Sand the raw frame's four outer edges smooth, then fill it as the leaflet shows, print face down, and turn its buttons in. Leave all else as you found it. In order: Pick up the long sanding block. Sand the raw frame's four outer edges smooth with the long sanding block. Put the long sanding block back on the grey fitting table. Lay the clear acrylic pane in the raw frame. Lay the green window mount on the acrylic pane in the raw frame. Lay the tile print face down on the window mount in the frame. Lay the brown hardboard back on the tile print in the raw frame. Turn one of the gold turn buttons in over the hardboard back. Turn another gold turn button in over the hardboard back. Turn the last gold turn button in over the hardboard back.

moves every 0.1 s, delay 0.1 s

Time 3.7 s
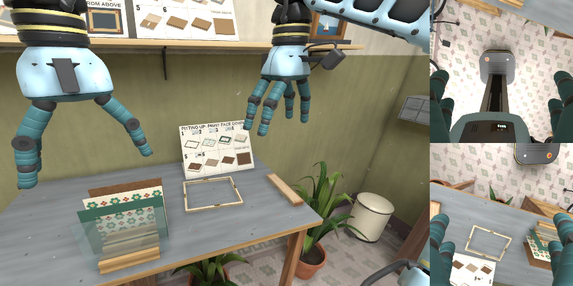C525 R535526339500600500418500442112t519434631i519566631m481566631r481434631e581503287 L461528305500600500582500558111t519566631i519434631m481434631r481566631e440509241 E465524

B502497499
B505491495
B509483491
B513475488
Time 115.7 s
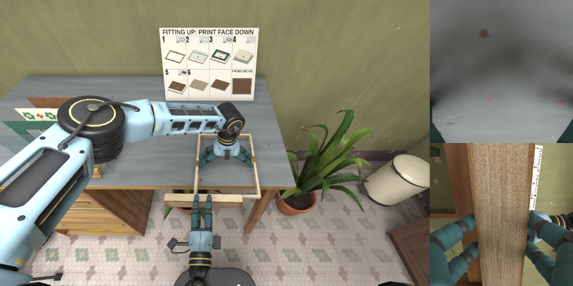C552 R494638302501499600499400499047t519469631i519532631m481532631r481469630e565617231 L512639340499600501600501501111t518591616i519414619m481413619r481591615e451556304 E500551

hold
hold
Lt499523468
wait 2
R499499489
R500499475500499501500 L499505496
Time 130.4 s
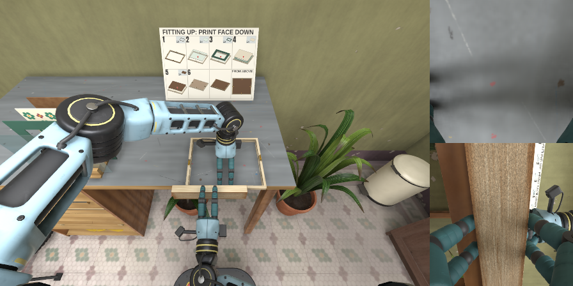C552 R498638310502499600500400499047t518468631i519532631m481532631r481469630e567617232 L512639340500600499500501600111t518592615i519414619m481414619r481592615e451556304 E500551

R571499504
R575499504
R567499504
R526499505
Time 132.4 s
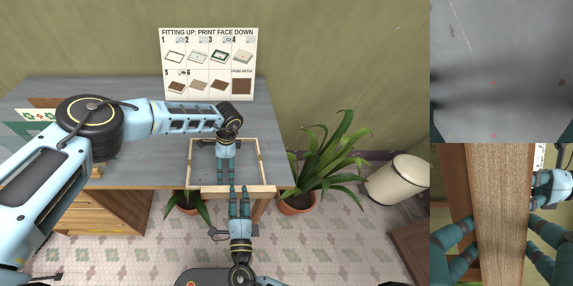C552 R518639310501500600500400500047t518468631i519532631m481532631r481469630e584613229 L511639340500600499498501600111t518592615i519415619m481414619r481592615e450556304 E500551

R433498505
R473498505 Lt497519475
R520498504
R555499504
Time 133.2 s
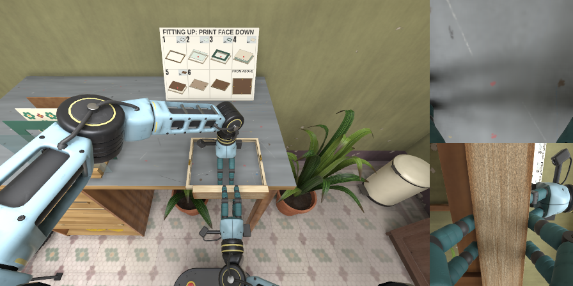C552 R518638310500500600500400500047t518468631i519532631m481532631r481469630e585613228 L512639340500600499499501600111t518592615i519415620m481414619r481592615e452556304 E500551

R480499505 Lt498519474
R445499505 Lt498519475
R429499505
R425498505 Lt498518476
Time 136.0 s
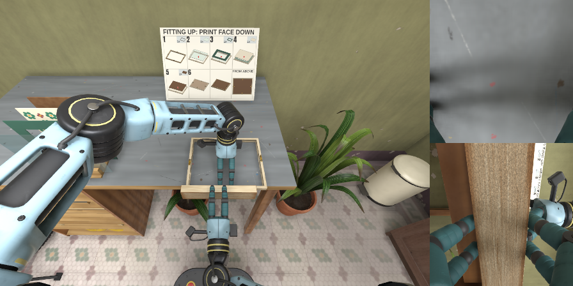C552 R509638310501500600500400500047t518468631i519532631m481532631r481469630e574616229 L512639340500600499500501600111t518592616i519414619m481414619r481592615e452556304 E500551

R571499504 Lt500510487
R550499505 Lt500509488
R527498505 Lt500508488
Lt501509488
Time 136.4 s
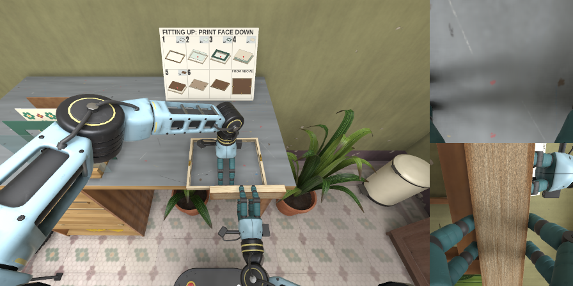C552 R529638310500500600500400500047t518468631i519532631m481532631r481469630e593609227 L512639340500600499498501600111t518591616i519414619m481413619r481591615e451556304 E500551

Lt501509488
Lt501510487
R502499502 Lt500508491
R501499490 Lt500506494
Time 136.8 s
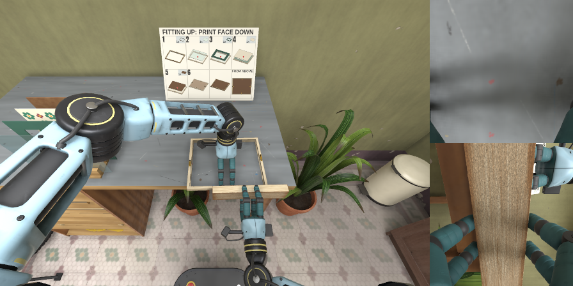C552 R530638310500500600500400500047t518468631i519532631m481532631r481469630e595609227 L512639340500600501497499600111t519589618i519412618m481412618r481590617e451555304 E500551

R501499475 L498506494t500507493
R500499459 L498502494t499508493r500528458
R499498451 L498497494498502501500t499509491r500528457
R499498451 L498493495t499510490
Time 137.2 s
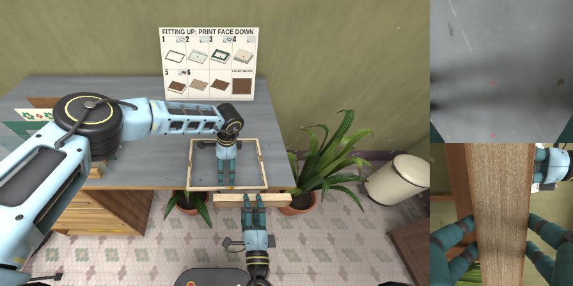C552 R531638301501500600500400500047t518468631i519532631m481532631r481469631e596607223 L512639339500600501498499600111t519589618i519411617m481411617r481589617e450555303 E500551

R499499456 L499490497498501500500t499512488
R499499470 L499491499t499514486
Lt499516484r500531455
Lt499517482r500531454
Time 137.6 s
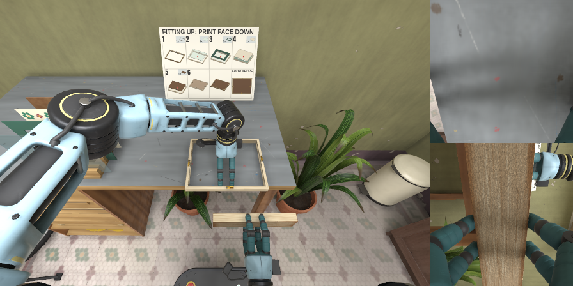C552 R531638287501500600500400500047t518468631i519532631m481532631r481469631e597605217 L512636339500600500499500600111t519587620i519409616m481409616r481587619e449553304 E500551

Lt499518480
Lt499519479r500531454
L500499499500497500500t499520477r500531453
L499499499500478500500e502495500
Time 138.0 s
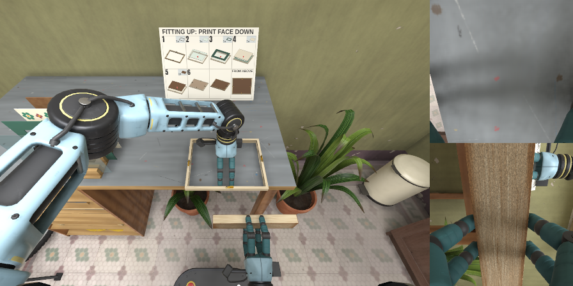C552 R531638287501500600500400500047t518468631i519532631m481532631r481469631e597605216 L512636338500600499499501600111t519587620i519410616m481409616r481587619e449553304 E500551

L499499499500457500500t499519478
L499499499501443500500
L500499499500438500500t499518479r500531453
L499499499500436500500t499517480
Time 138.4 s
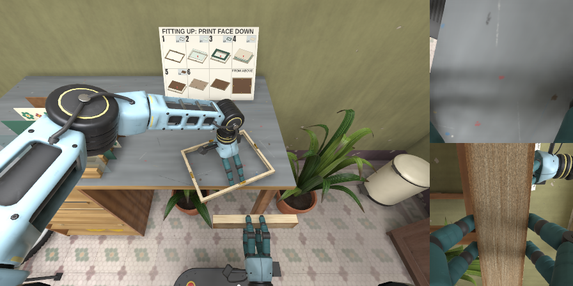C552 R531637287501500600500400500047t518468631i519532631m481532631r481469631e597604216 L512636339500600500451500587111t519587620i519410616m481409616r481587618e450551304 E500551

R499500501 L499499499500436500500t499517481
R499500511 L499499499500436500500t499516482
R499500522500501501500 L500500498500440500500t499514483
R499500531 L500505497500458501500t499513484
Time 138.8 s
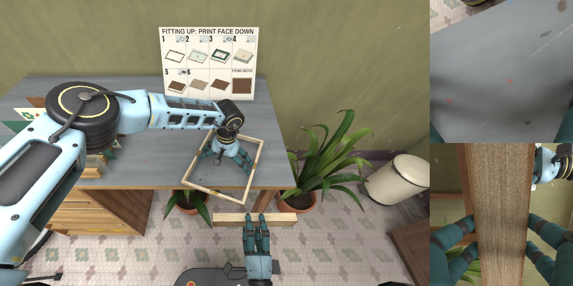C552 R531637289501500600500400500047t518468631i519532631m481532631r481469631e597605217 L512636339500600500404500527111t518587620i519409616m481409615r481588618e451550304 E500551

R500499533 L501511496500478501500t499513484
R500499528 L501513496t499513484
R500499520 L500511497t500513484
R499500511500500500500 Lt500513484
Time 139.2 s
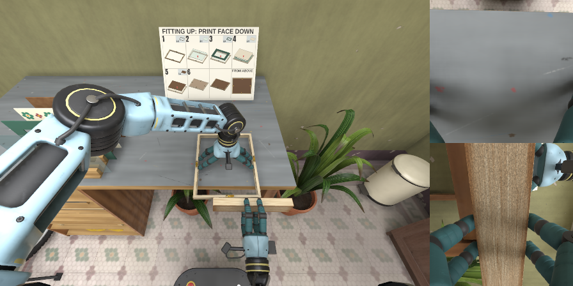C552 R531638300502500600501400500047t518468631i519532631m481532631r481469631e596607221 L512639338498600500400498499111t518587620i519409616m481409615r481588618e452551303 E500551

L500507498t500513484
Lt500513484
R499499503 Lt500513484
Lt500513484
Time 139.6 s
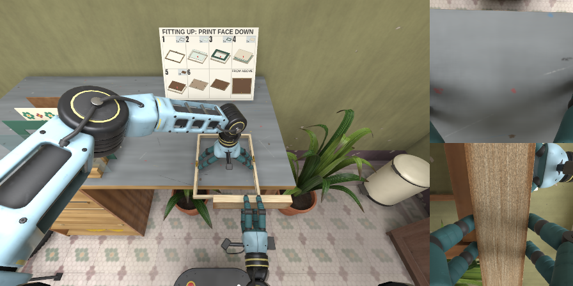C552 R531638302502500600501400500047t518468631i519532631m481532631r481469631e595607223 L512639339497600500400497499111t518587620i519409616m481409615r481587618e454552304 E500551

R495499503 Lt500513484
R475499503 Lt500513484
R451499503 Lt500513484
R434499503 Lt500513484
R428499504 Lt500513484
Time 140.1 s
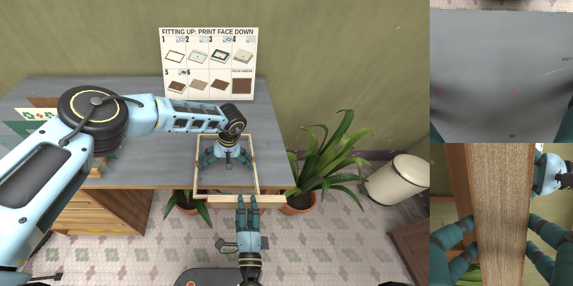C552 R524638302502500600501400500047t518468631i519532631m481532631r481469631e589610223 L512639339497600500400497499111t518587620i519409616m481409616r481587618e453552304 E500551

R426499504 Lt500513484
R434498503 Lt500513484
R475498503 Lt500513484
R522498502 Lt501513484
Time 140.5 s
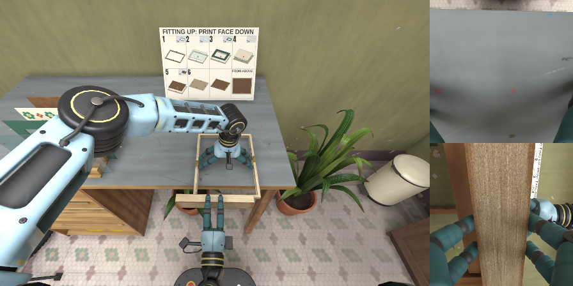C552 R500638302503499600501400499047t518468631i519532631m481532631r481469630e568616225 L512639339497600500400497499111t518587620i519409616m481409616r481587618e454552304 E500551

R556499502 Lt501513484
R570499503 Lt501513484
R572500503 Lt501513484
R569500503 Lt500515483
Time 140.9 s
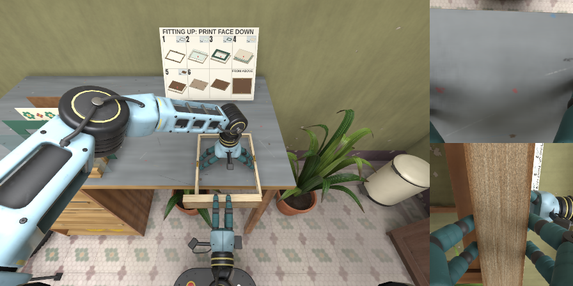C552 R511638302500500600501400500047t518468631i519532631m481532631r481468631e579614223 L513639338497600500400497497111t519585621i519408615m481409615r481587619e455552304 E500551

R530499502 Lt499516483
R484499503 Lt498519480
R443499502 Lt498519480i500480463
R429499503 Lt497519480i500480464
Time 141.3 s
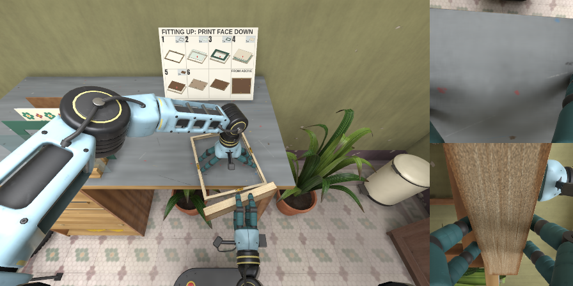C552 R523638303501500600501400500047t518468631i519532631m481532631r481469631e588611223 L512639338496600499400496495111t521581624i519403610m481410616r481589617e453552304 E500551

R427499504 Lt497519480
R434499505 Lt496519480i500480466
R475499504 Lt496519480
R521499504 Lt496519480i500480466
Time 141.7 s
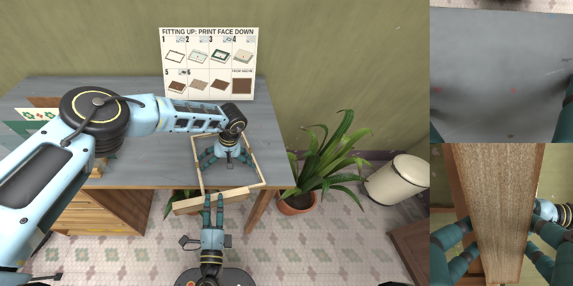C552 R500638303504499600500400499047t517468631i519532631m481532631r481469630e567616225 L512639339496600499400496497111t521581624i519403610m481410616r481590616e454552304 E500551

R556499504 Lt496518480i500480466
R571499502 Lt496518480i500480467
R573499500 Lt497518481i500480468
R565499500 Lt497516483
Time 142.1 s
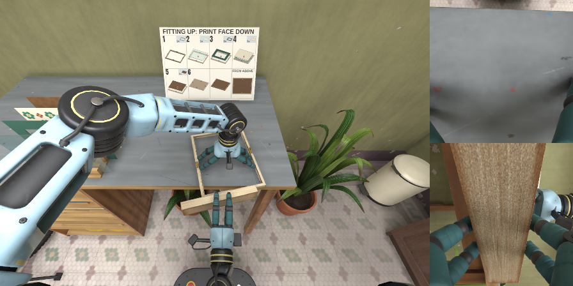C552 R512638304503500600501400500047t518468631i519532631m481532631r481469630e579614224 L512639338497600499400497498111t519583623i519404611m481411617r481591616e454552304 E500551

R524499502 Lt498516483i500480468
R478499503 Lt498516482
R445499504 Lt498516482
R432499504 Lt498516483i500480469
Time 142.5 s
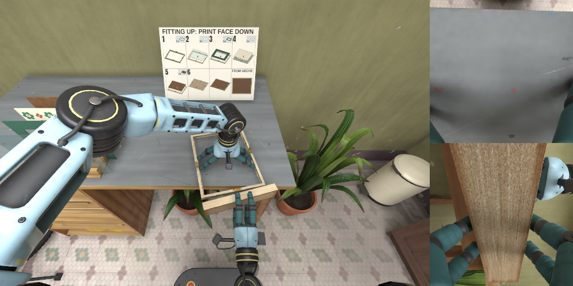C552 R523638305502500600501400500047t518468631i519532631m481532631r481469630e588611223 L512639338498600499400498499111t518583623i519404611m481411617r481591616e453552304 E500551

R429499504 Lt499516482
R436499505 Lt499516483i500481470
R475498507 Lt499516482
R521499507 Lt500516483
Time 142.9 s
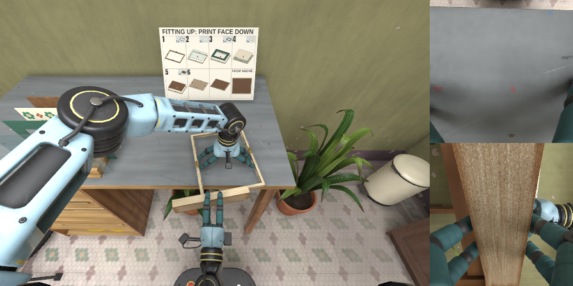C552 R500638305504499600500400499047t517468631i519532631m481532631r481469630e567617226 L512639340498600500400498499111t517583623i519404611m481411617r481591616e453552304 E500551

R556499505 Lt500516482i500481470
R571500503 Lt501516483i500481471
R574499500 Lt501516482
R566499499 Lt501516482
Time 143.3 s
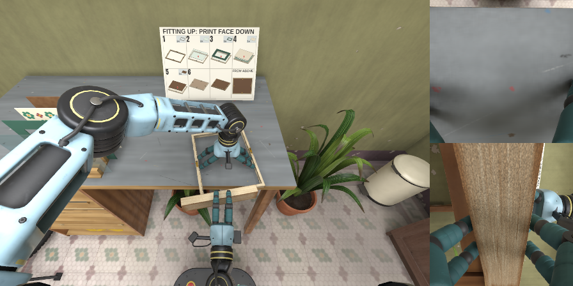C552 R512638306503500600501400500047t517468631i519532631m481532631r481469630e578615224 L512639339498600500400498500111t517583623i519404611m481411617r481591616e454552303 E500551

R525498501 Lt501516483i500482472
R479499503 Lt502516482
R445499504 Lt502516482
R432499504 Lt502516483i500482473
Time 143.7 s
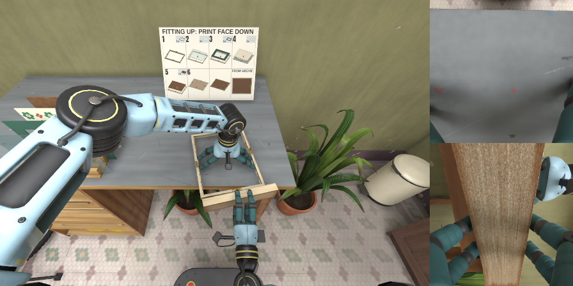C552 R522638306502500600501400500047t517468631i519532631m481532631r481469630e587611224 L512639338498600500400498500111t517583623i519404611m481411617r481591616e453552304 E500551

R429499504 Lt502516482
R435498507 Lt503516482
R473498508 Lt503516483i500482474
R519498506 Lt503516483
